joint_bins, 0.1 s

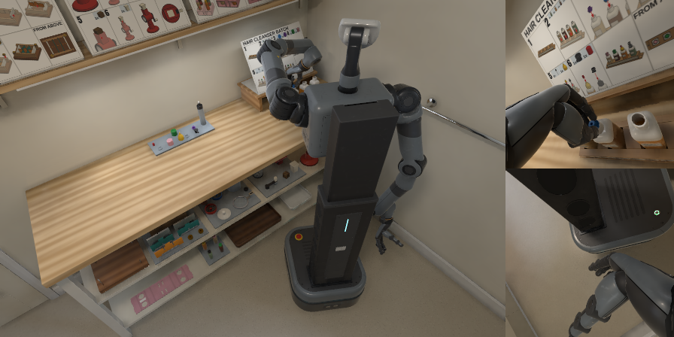R joints -22 20 -51 46 29 -41 -19, -119 -299 467, -80 -39 -46, 23 52 -82, 96, tips 17 -13 122, 29 106 123, 6 107 125, -18 107 121. L joints 104 30 -106 64 -99 83 -71, 653 67 1021, 2 4 -100, -59 -81 -4, 8, tips 16 -31 123, 24 -56 124, 6 -55 125, -14 -43 56. Torso joints 706. Base. Camera -859 382 1896, 71 -2 -70, -10 -99 -8

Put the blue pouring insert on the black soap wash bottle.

128 128 128 128 128 128 128 255 128 128 128 128 128 128 128 128 128 128 128 128 128 128 128 128 128 128 128 32 128 130 128 128 127 128 128 126 128 128 128 128 128 128 128 128
